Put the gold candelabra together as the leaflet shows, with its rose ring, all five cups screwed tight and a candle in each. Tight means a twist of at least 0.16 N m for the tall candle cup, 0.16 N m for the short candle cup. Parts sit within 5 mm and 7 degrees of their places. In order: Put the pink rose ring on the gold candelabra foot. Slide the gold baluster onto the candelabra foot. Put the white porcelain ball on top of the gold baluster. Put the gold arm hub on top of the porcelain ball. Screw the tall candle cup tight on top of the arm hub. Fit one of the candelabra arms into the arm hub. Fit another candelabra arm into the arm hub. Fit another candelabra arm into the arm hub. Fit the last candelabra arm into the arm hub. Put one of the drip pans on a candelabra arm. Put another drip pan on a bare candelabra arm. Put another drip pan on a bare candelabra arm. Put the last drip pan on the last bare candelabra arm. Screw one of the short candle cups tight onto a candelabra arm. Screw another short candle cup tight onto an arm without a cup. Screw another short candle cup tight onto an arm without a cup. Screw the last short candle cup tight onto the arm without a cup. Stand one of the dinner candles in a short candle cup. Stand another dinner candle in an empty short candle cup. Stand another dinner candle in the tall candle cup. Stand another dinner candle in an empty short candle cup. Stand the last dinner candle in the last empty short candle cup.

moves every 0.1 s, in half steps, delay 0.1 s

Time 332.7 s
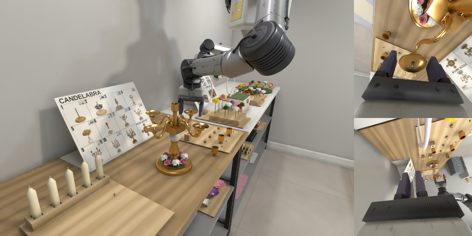C520 R533542579470582451585500448014e627514611 L515568455500600500403500525064e554500387

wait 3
L500492500
L500480500
L502460498
L510446499
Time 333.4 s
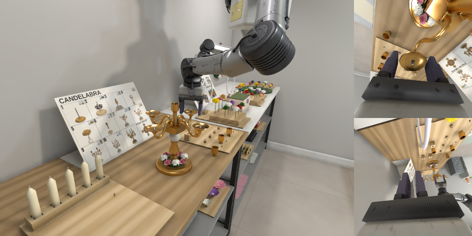C520 R533542579470582451585500448014e627514611 L515565455500600500403500525064e554499386

L536452499
L565468497
L586486494
L590496495
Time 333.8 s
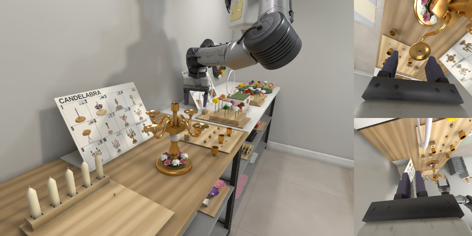C520 R533542579470582451585500448014e627514611 L524556455500600500403500525064e558494381

L587506497
L585518498
L567542498
L545564498
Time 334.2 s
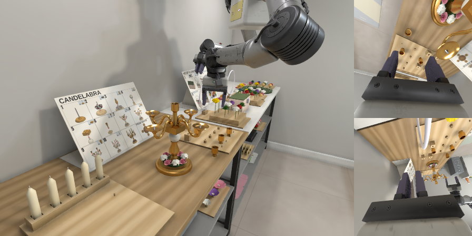C520 R533542579471582451585500448014e627514611 L541559454500600500403500525064e567493379

L518580499
L506586499
L498588500
L500588500
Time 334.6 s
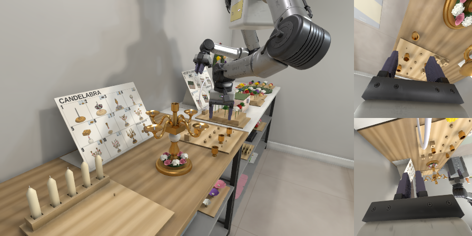C520 R533542579470582451585500448014e627514611 L545575454500600500403500525064e570499383

L496588499
L494586499
L492578501
L492568501
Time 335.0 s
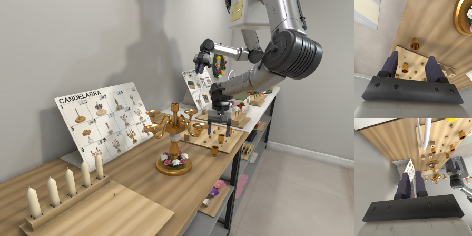C520 R533542579470582451585500448014e627514611 L544593454500600500403500525064e570506389

L494548499
L498530500
L500512500
L500504500
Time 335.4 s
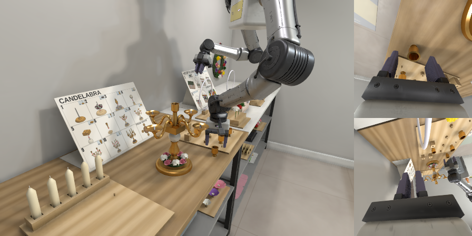C520 R533542579470582451585500448014e627514611 L543602454500600500403500525064e570509392

hold
hold
hold
hold
